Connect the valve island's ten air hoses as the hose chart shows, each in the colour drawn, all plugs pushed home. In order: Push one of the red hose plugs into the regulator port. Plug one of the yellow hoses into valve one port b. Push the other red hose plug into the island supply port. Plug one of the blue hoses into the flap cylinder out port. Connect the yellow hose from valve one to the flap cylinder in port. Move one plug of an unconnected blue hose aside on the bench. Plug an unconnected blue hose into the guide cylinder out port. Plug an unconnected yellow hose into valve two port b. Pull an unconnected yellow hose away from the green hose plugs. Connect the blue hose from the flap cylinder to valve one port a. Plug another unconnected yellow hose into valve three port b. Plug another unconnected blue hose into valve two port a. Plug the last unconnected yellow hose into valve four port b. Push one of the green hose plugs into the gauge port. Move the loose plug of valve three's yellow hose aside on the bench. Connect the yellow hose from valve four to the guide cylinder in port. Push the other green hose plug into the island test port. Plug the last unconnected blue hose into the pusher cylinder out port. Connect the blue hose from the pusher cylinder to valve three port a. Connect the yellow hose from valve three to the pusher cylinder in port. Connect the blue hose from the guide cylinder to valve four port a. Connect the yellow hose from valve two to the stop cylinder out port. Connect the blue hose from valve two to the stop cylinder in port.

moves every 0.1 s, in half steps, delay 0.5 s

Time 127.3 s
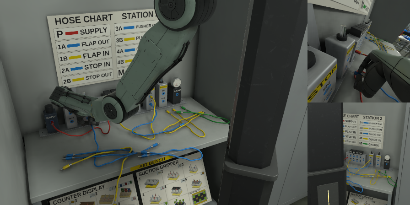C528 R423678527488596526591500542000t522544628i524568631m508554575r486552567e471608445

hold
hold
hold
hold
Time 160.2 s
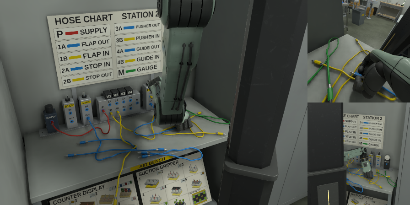C528 R537686538516591539564520426005t523539629i524573630m508552590r487549580e512616452

Ri500496500
Rt500503498i501496498m500500499r500500499
Rt502514492i503486492m500500497r500500497
Rt503523486i505478486m500500496r500500496
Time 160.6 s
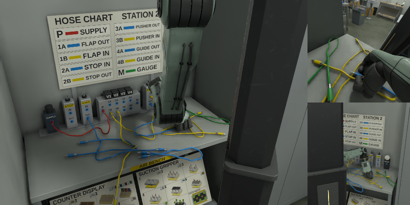C528 R537686538516591539564520426003t523540628i524573630m508552590r487549580e512616452

Rt503526484i505476484m500500496r500500496
Rm500500496r500500497
Ri506476483m500500496r500500497
Rt504526483i506475482m500500496r500500497
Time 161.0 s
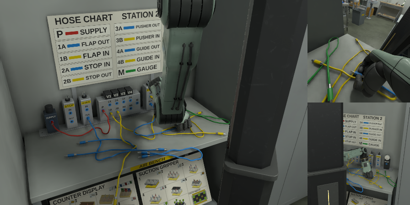C528 R537687538516591539564520426000t523544628i525569630m508552589r487549579e512616452

Rm500500496r500501497
Rm500500496r500501497
hold
Rm500501497r500501497
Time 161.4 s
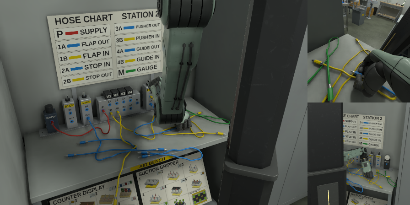C528 R537686538516591539564520426000t523544628i524568631m508552583r487549574e512616452

hold
R499496497
R499482497t504527483m500501499r500501499
R494458499504498498500t503525484i505476483
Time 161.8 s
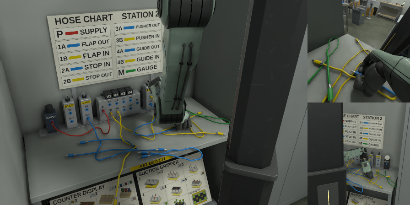C528 R537686538516591539564520426000t523544628i524568631m508552578r487550571e512616452

R485434498506494494500t503521487i505479486m500501498r500501498
R474412497507488488500t502517490i503482489m500501497r500501497
R465398496509484484500t502517491i503483490m500500499r500501498
R448404494510478487500t502519489i503481488r500501500
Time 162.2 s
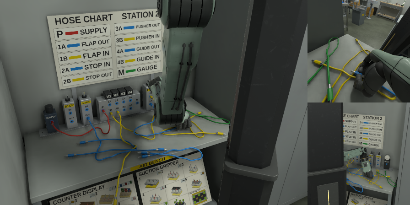C528 R537685538516591539564520426000t523545628i524568631m508554576r487551568e512616451

R431416495508470486500t503522487i503478486m500499501r500500501
R413432494505464487500t504524485i503476484m500500501
R400444494504460489500t505526482i505474481r500499501
R391454493504456489500
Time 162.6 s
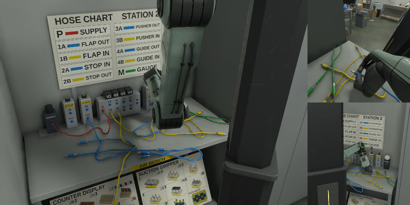C528 R531666538519587545572519433000t523545628i527569631m508555574r486552565e510619445

R388462494503454490500
R387474493501452494500i506475482
R386486495500450493500
R386502497495450493500
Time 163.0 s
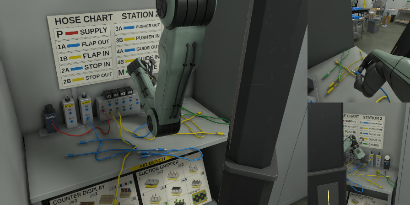C528 R513650537513583553588515455000t522545629i525568631m508554575r487552567e506621438

R390518499492452493500
R397540499487456495500
R403558500482458492500
R415562504476460489500
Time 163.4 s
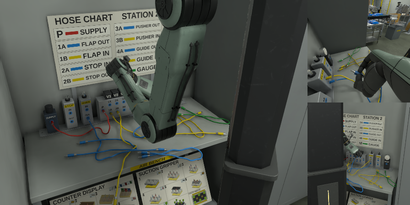C528 R488644535499583556599508489000t522545628i524568631m508554575r486552567e501621433

R424560507472464489500
R439548514475474491500
R453534522483484493500
R471522523490492497500
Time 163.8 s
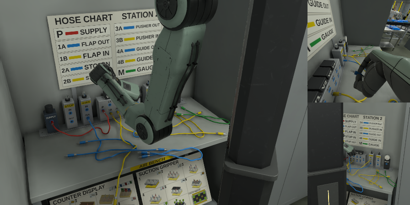C528 R467651535488587548598503518000t522545628i524568631m508554575r486552567e498621433

R486510520
R496502511500498500500
Rt504525484i505476483
R500500500t504521487i505479486m500500499r500501499
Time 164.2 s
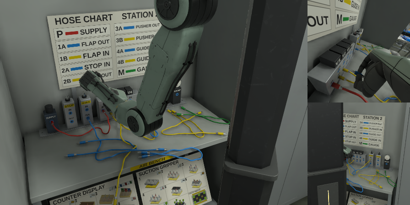C528 R451664537488596527591500540000t522545628i524568631m508554575r486552567e489616441

Rt503517490i504483489m500501498r500501498
Rt502513493i502486492
Ri502487492m501500500r499500500
Rm500499501r500500501
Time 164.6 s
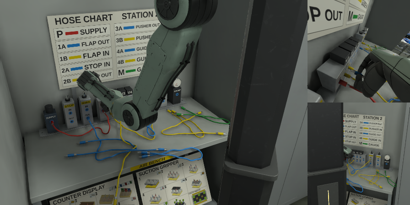C528 R449665540489596525591500542000t522545629i524568631m508554575r486552567e487615444

hold
hold
hold
hold
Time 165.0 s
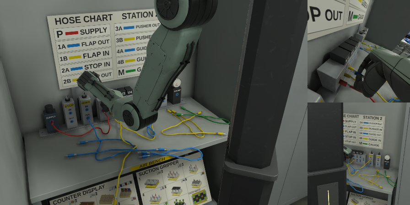C528 R449665540488596525591500542000t522544629i524568631m508555573r486552565e487615444

hold
hold
Rm500500501r500499501
hold
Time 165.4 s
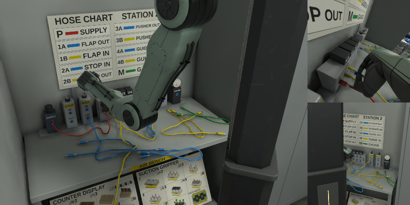C528 R449665540488596526591500542000t522544629i524568631m508554575r486552567e487615444

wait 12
R497498510500502500500
R495498518499504502500
R493498517
R495500513
R495498513
R492496514
R492498514
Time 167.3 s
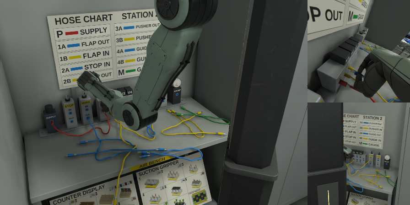C528 R449665541488596526591500541000t522544629i524568631m508554575r486551567e485614446

R492500514t503514492i503486492
R488496516t504517491i504483490
R486496517t504520489i504481488
R486498517t505522487i505479486
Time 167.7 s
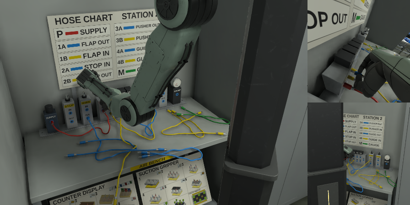C528 R447665544488596525591501541000t522544629i524568631m508554575r486551567e483612449

R482496520t506524485i506476484
R480496523t505526483i506474481
R479496525
hold
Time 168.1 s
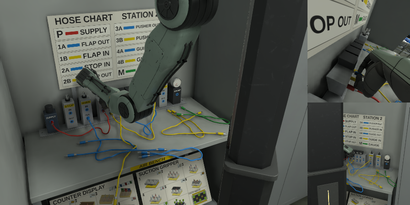C528 R446665547488596525591500540000t522545629i524569631m508554575r486551567e482610451

R484496516
hold
hold
R493498505500500500500
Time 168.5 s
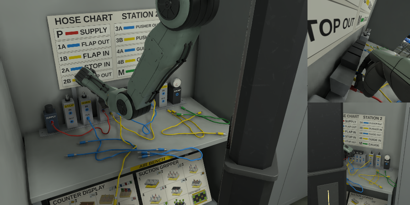C528 R445665548489596525592500540000t519546628i524569632m508554575r486551567e480609453

R502500497t506519489i505479487
R503500495500500500500t502507496i502492496
Rt499500500i500501500
Rt499500500
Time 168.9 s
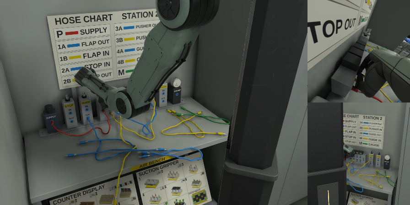C528 R445665549489596525592501540000t518546628i524569632m508554575r486551567e480609453

R499500497t499499500i499501500
hold
Rt500497499i500502499
Rt501494500i500504499m500499504r500499503
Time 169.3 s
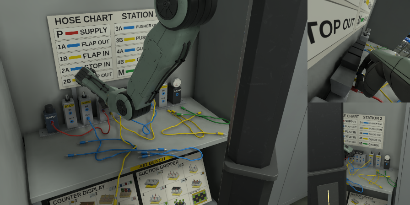C528 R445665548488596526592501539000t519545628i525570632m508554575r486551567e481610452

Rt503494500m500499507r500499506
Rt503497500i500501499m500500507r500499506
R500498500t502500500m500500507r500499507
R501492498i500499500m500500506r500499506
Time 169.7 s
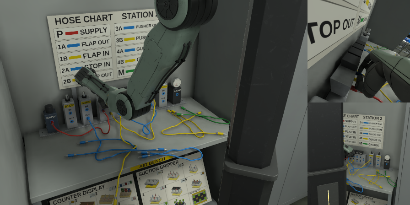C528 R445665548488596525592501539000t519544628i524572632m508554575r486551567e481610452

R505484496t501498501i500501500m500499505r500499505
R517474487505500503500m500499504
R535468474513502505500m500500502
R563474462517508507500t500499500m500500501
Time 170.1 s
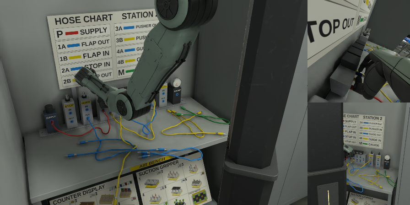C528 R445665548488596525592501539006t522539628i524575630m508553583r487550575e481610452

R588484458518514508500
R606494459515522506500
R612500465509530505500
R615502471503536502500
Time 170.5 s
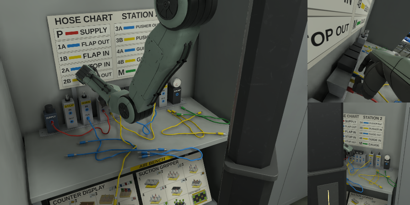C528 R449660545486595530592501539008t523537629i524576631m508552589r487549579e486614447

R617502472502536501500
R617500472502536501500
R616500470502536501500
R616502470502538501500
